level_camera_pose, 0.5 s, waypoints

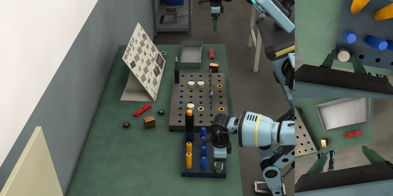R 321 929 1959, 0 100 -1, 12 1 99, 110. L 207 1115 1045, 0 100 0, 12 0 99, 51. Base. Camera 1165, -4 59 81, 100 7 0
R580732740500600499512501599110 L552779511500600500512500599051 B500500500

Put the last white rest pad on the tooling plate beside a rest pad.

L552779511500600500512500599026
